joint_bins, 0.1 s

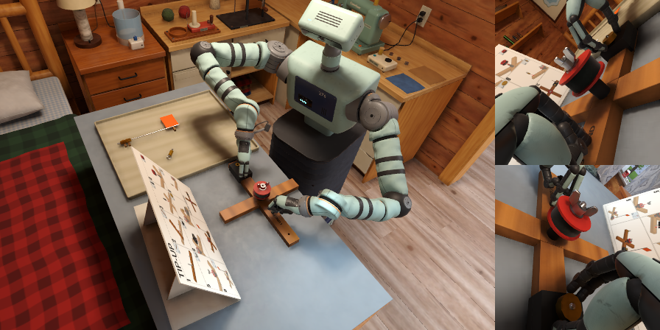R joints 106 51 -89 116 80 -63 79, 486 -5 51, 0 -2 -100, 78 62 -1, 31, tips 12 17 104, 20 61 105, 5 61 105. L joints 38 51 -13 106 108 -73 -11, 529 179 28, 16 -30 -94, -42 84 -34, 0, tips 18 -37 67, 14 -43 105, 5 -36 63. Torso joints 178. Base. Camera 1070 494 913, -52 -43 -74, -69 72 7

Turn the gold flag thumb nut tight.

123 130 133 118 160 142 59 99 128 128 128 128 128 128 128 128 128 128 128 128 128 128 128 128 0 128 128 128 128 128 128 128 128 128 128 128 128 128
